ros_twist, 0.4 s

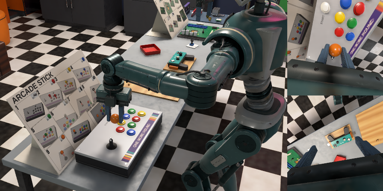R 353 -222 1147, 0 0 -100, 0 100 0, 110. L 294 546 983, 0 0 -100, -93 -38 0, 33. Base. Camera -300 1214 1629, 49 -69 -53, -81 -58 1

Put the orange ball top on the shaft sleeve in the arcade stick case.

right_twist: {linear: {x: 0.000, y: 0.000, z: 0.000}, angular: {x: 0.00, y: 0.00, z: 0.00}}
right_gripper: {position: 0.110}
left_twist: {linear: {x: -0.059, y: 0.112, z: -0.025}, angular: {x: -0.01, y: -0.01, z: 0.16}}
left_gripper: {position: 0.000}
cmd_vel: {linear: {x: 0.000, y: 0.000}, angular: {z: 0.000}}
